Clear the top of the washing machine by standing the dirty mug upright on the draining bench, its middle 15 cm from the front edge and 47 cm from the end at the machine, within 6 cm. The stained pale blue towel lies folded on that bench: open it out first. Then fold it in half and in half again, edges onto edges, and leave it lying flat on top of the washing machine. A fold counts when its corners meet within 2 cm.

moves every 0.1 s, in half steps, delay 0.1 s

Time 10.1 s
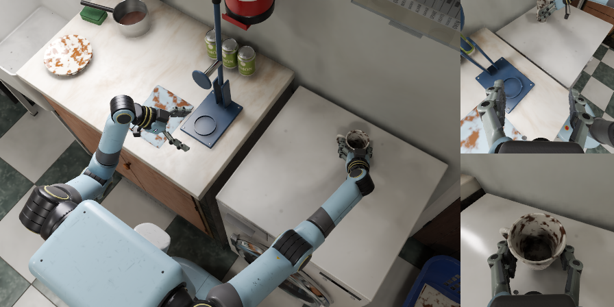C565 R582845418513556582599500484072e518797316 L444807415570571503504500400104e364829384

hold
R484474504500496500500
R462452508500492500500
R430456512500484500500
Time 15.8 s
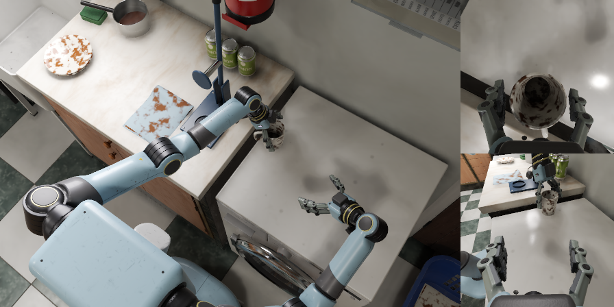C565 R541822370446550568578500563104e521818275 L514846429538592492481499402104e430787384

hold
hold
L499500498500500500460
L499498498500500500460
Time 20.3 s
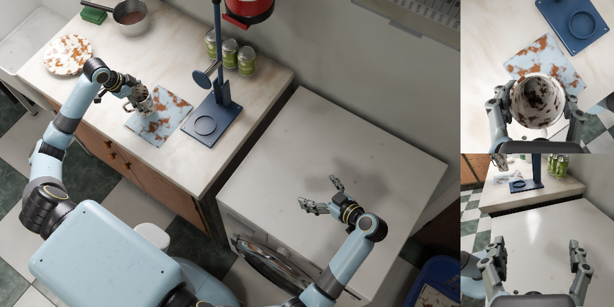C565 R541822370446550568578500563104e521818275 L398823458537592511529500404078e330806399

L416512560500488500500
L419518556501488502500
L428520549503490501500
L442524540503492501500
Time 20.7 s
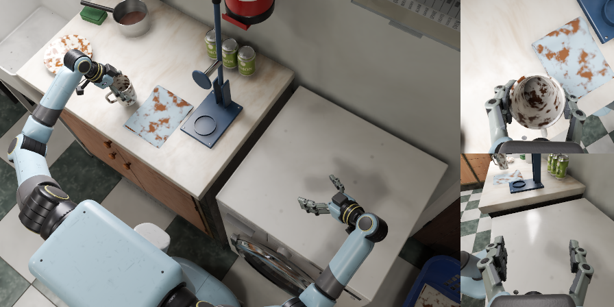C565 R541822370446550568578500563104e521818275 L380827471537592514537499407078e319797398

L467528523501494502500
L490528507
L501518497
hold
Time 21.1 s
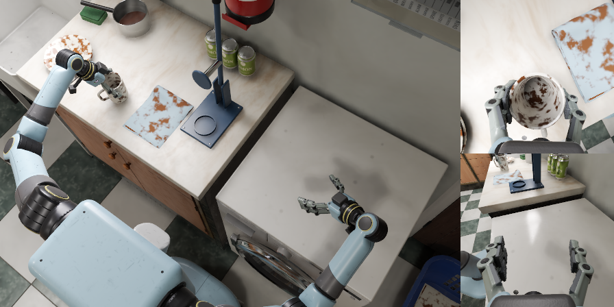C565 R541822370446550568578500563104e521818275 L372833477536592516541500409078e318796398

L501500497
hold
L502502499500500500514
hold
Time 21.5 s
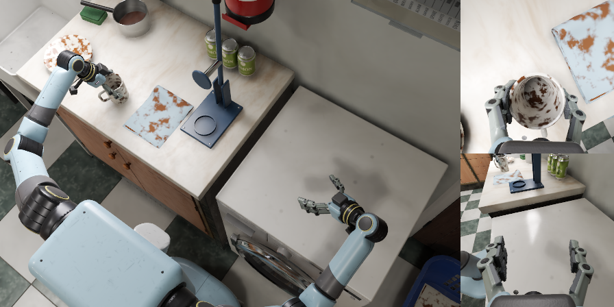C565 R541822370446550568578500563104e521818275 L372834477535592516541500409078e318796398

hold
hold
L499494498
L493472495
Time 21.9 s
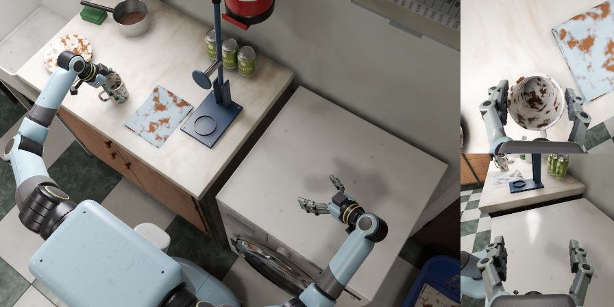C565 R541822370446550568578500563104e521818275 L372834477536592516541500409097e318797398

L486446494
L482434491
L484434490
L485436492
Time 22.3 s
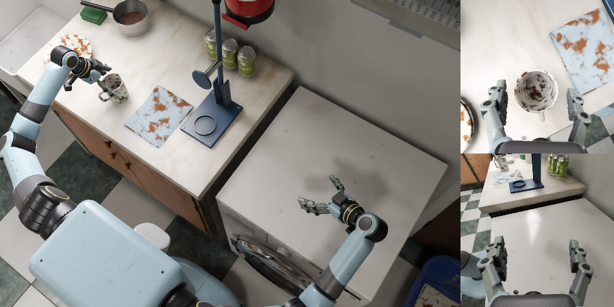C565 R541822370446550568578500563104e521818275 L370824476535592516541500409099e314790398

L483436493
L483434493
L485438492
L490462494
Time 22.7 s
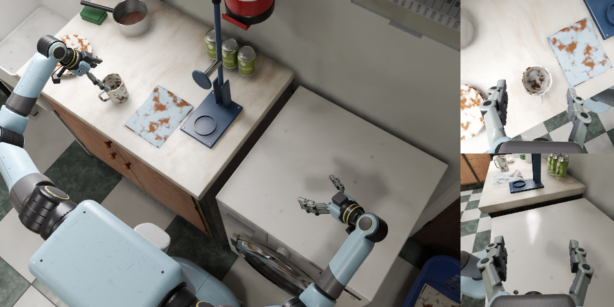C565 R541822370446550568578500563104e521818275 L367812475535592516541500409099e309781399

hold
hold
hold
R499498498
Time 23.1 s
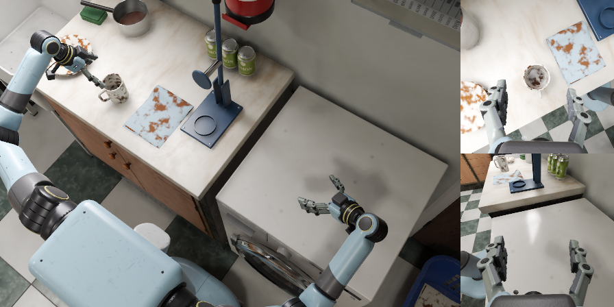C565 R541822370446550568578500563104e521818275 L365805474535592516541500409099e308778399

R499490498e501490502 L500490500e503494501
R500476500e499476503 L500474500e503482501
R500460500e499462503 L499460498e504470500
R499450498e501456502 L499450498e505466502
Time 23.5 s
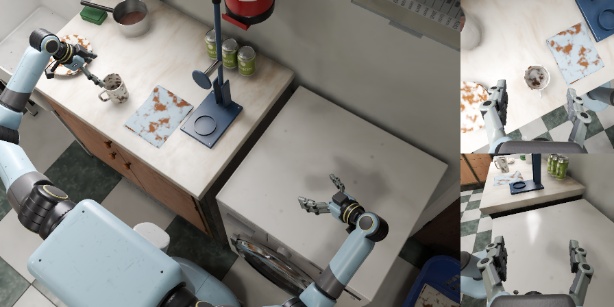C565 R541820370446550568578500563104e521816275 L365803474536592516541500409099e308776399

R499448498e501454502 L499448498e506464504
R500456500e499456503 L500456500e505464502
R500460500e499456503 L500462500e504464500
R499458498e498456501 L500458500e503462501
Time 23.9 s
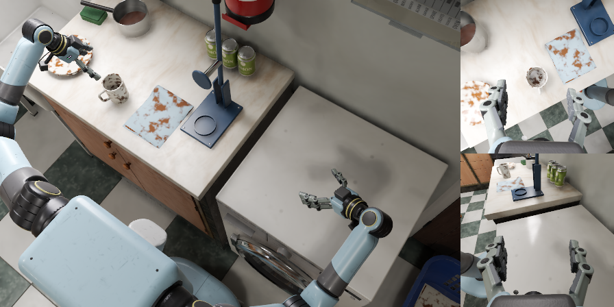C565 R541809370446550568578500563104e521806275 L365792474536592516541500409099e310768399

R499458498e498456501 L499458498e503462501
R499460498e499458503 L501460497e502462499
R500470500e496460502 L502468499e501464497
R500484500e496472502 L500482500e501474497
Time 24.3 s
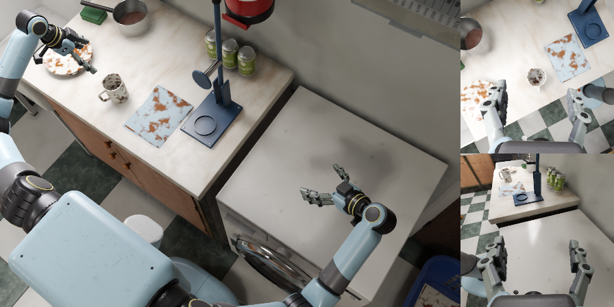C565 R541800369446550568578500563104e521797275 L365783474536592516541500409099e310759399

hold
hold
hold
hold
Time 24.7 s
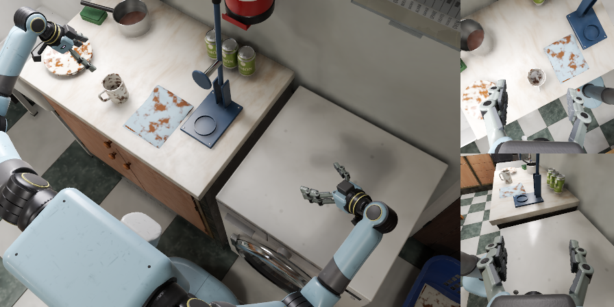C565 R541798370446550568578500563104e520794275 L365781474535592516541500409099e310756399

L503502496501504502487
L515522481507524510500
L530544467513546518474
L536556460516556523500
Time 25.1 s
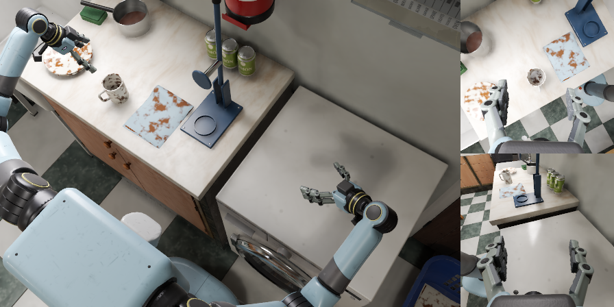C565 R541798370446550568578500563104e520794275 L366783472534593515534503406092e310757399

L538560459516556523485
L538562459513556522500
L538564459509558522490
L538564459509558522500
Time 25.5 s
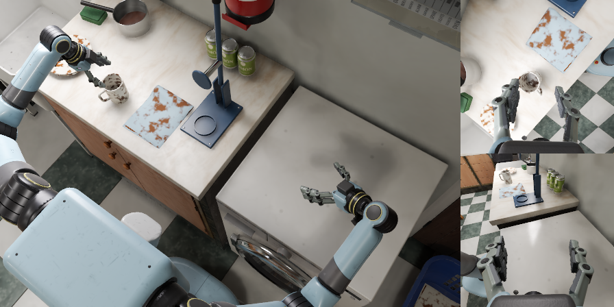C565 R541798370446550568578500563104e520794275 L374797463524596514490517402065e314767397

L536562460508558521492
L536560460511560517500
L537556462512560514495
L534554465511560513500
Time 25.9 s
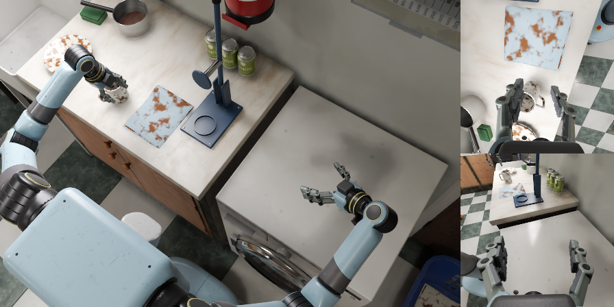C565 R541798370446550568578500563104e520794275 L383811455515598512446519418051e323782393

L530552470508560512500
L520552477500560513500
L510554484493558517500
L504554491487556520500
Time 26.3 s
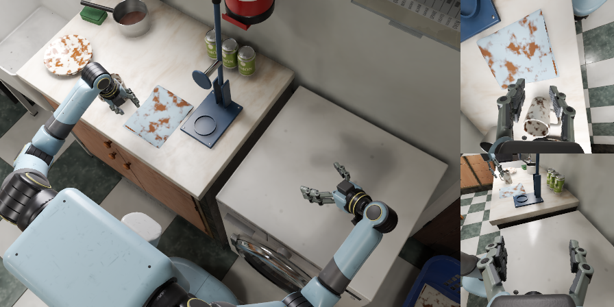C565 R541798370446550568578500563104e520794275 L389822448511599511414515452046e331793387

L500550496486552521500
L499528498491534513500
L499508498
hold
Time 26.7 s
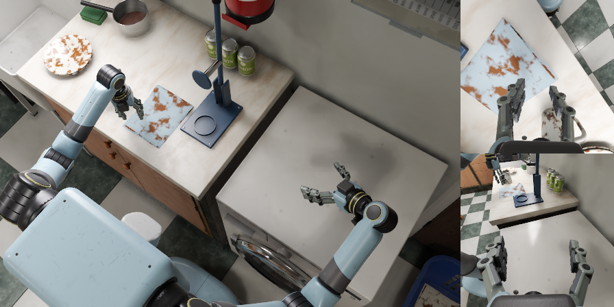C565 R541798370446550568578500563104e520794275 L389833447501600499401501485046e343799386

hold
L496520497
L495540494
L495544494
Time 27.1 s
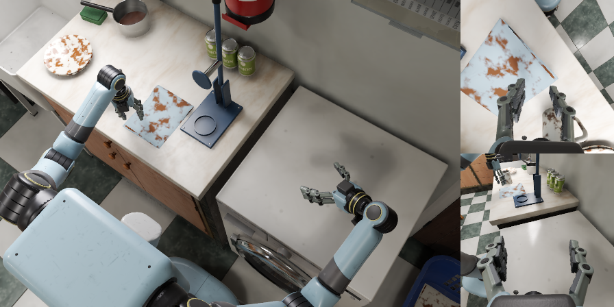C565 R541798370446550568578500563104e520794275 L389834446500600500401500485046e343799386

L496536496
L499528498
L499522498
L499512498501500502500
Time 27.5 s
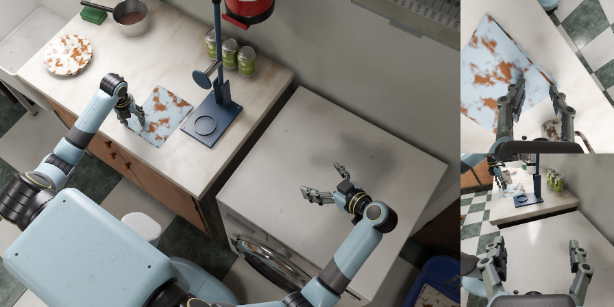C565 R541798370446550568578500563104e520794275 L388843445501600500401500485046e343802382

hold
L500508500500500500497
L499506498499500498496
L499506498499500498509
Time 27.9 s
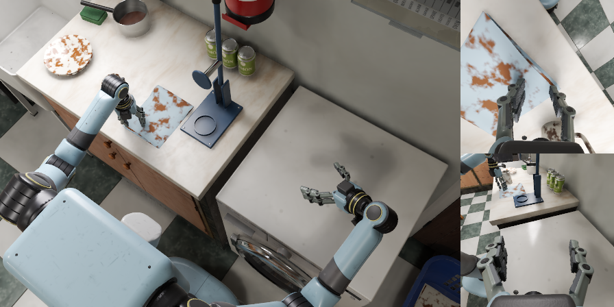C565 R541798369446550568578500563104e520794275 L388843445500600500401500485046e344802382

hold
hold
L500506500500500500500
hold
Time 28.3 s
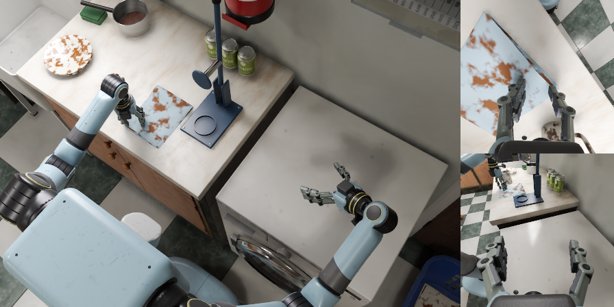C565 R541798369446550568578500563104e520794275 L388843445500600500401500485045e343802382

hold
L499506498500500500490
L499506498500500500490
L500506500500500500490
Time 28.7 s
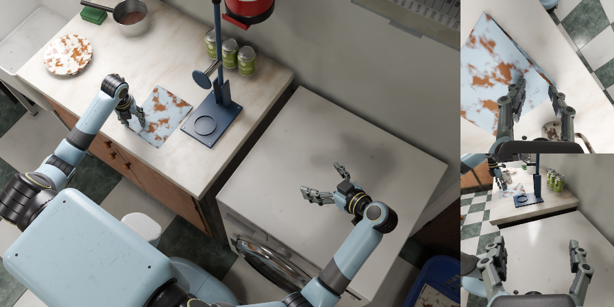C565 R541798369446550568578500563104e520794275 L388843445500600500401500485045e344802382

L498508501499500498490
L497508499499500498490
L499508498500498500490
L499508498500498500490
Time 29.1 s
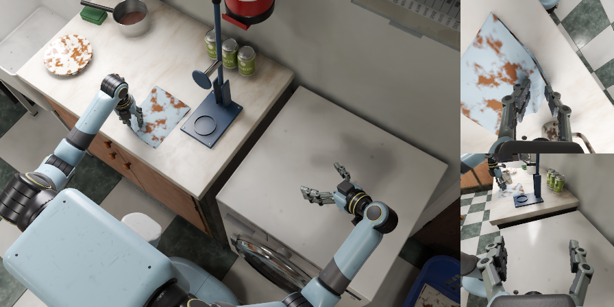C565 R541798369446550568578500563104e520794275 L388843446500600500401500486026e343802382

L500508500500500500490
L500508500500500500492
L499506498499500498494
L499506498
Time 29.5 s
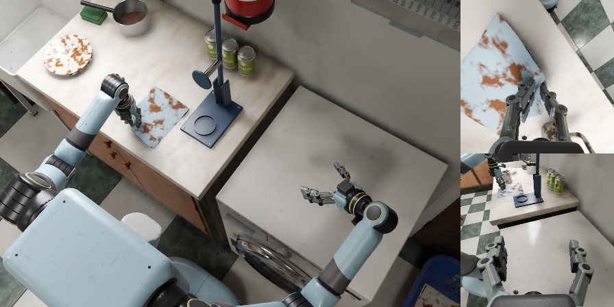C565 R541798369446550568578500563104e520794275 L388843446500600501401500485008e344802382

hold
hold
L500506500498500501500
hold
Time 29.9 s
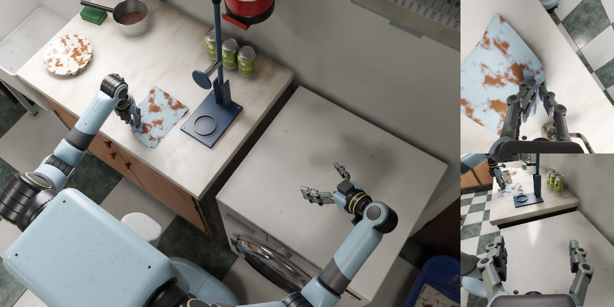C565 R541798369446550568578500563104e520794275 L388843445500600501401500485004e343802382

hold
hold
hold
hold
hold
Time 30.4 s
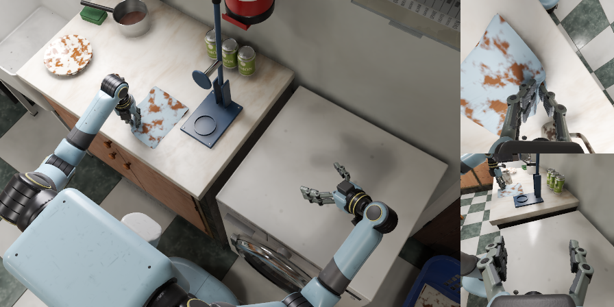C565 R541798369446550568578500563104e520794275 L388843446500600500401500485004e344802382

hold
hold
hold
hold
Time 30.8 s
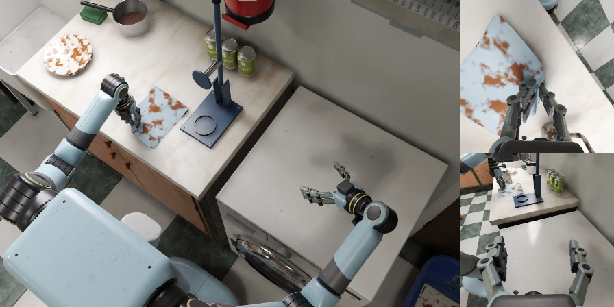C565 R541798369446550568578500563104e520794275 L388843446500600500401500485004e344802382

hold
hold
hold
hold
hold
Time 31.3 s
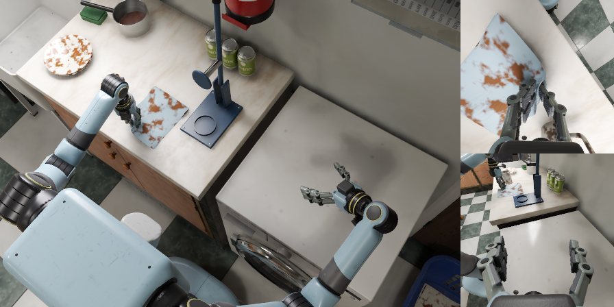C565 R541798369446550568578500563104e520794275 L388843446500600500401500485004e344802382

hold
hold
hold
hold
hold
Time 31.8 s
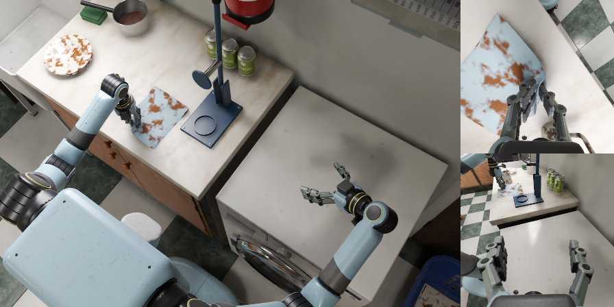C565 R541798369446550568578500563104e520794275 L388843446500600500401500485004e344802382

hold
hold
hold
hold
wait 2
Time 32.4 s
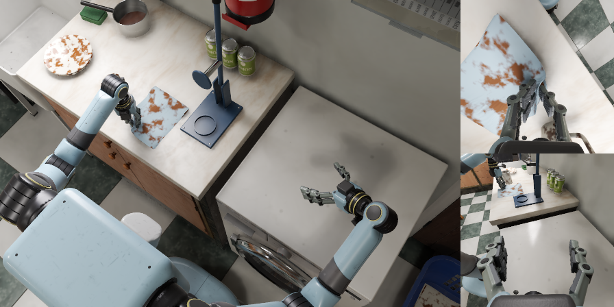C565 R541798369446550568578500563104e520794275 L388843446500600500401500485004e344802382

hold
hold
hold
hold
hold
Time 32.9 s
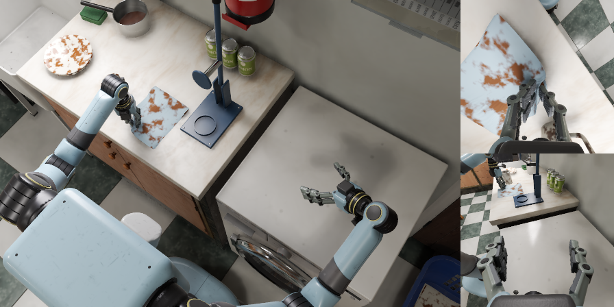C565 R541798369446550568578500563104e520794275 L388843446500600500401500485004e344802382

hold
hold
hold
hold
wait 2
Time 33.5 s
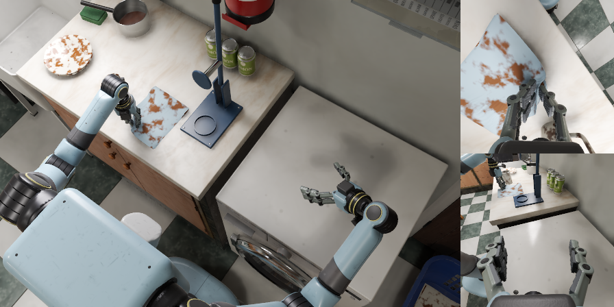C565 R541798369446550568578500563104e520794275 L388843446500600500401500485004e344802382

hold
L504480498504498496500
L507452496508496494500
L507436496510496493500
L507434496509496491500
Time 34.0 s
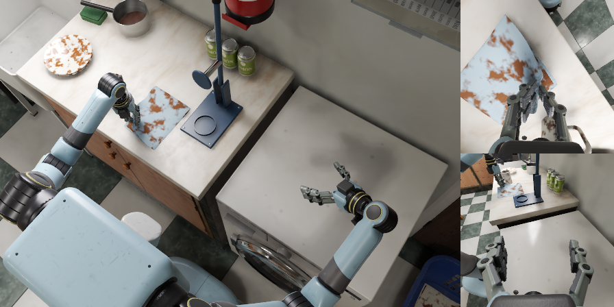C565 R541798370446550568578500563104e520794275 L389837445503600504401503484004e341801382

L507434496509496491500
L508440498508496494500
L504464498504496496500
L502488499
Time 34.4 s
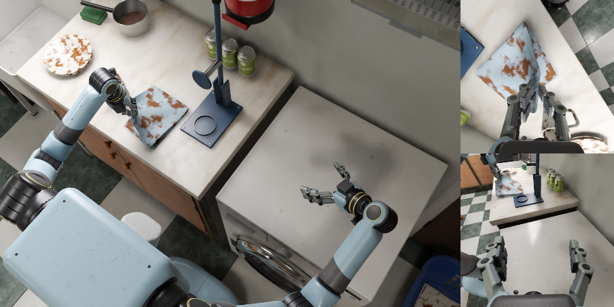C565 R541798370446550568578500563104e520794275 L391824445508599511402510481003e336797385

L500498500
hold
hold
hold
hold
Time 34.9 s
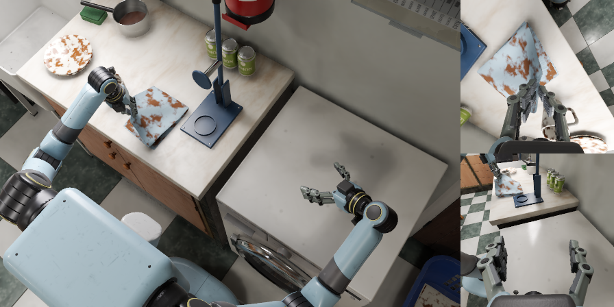C565 R541798370446550568578500563104e520794275 L391823445508599511403511480003e335796386

R483524479504500504495 L510460502513504494500
R467550461509500509490 L521418503526506485500
R461558448512500510500 L524402499530508480500
R462558450513500509495 L524404499530508480500
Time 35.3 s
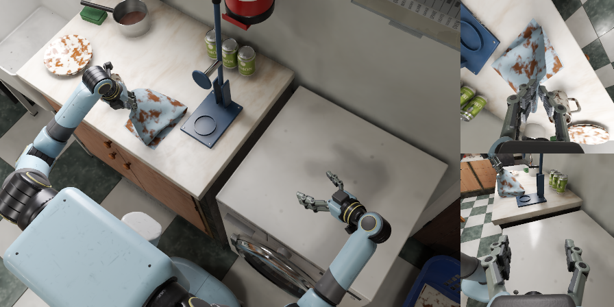C565 R537805364444545570578500563094e517797268 L394812445516596523403520485003e331793387

R462560454514500511500 L525404501529508481500
R462560454513498512495 L527404500529508481500
R461558453512498510500 L530404496526506480500
R463554453511500508500 L534406492523506479500
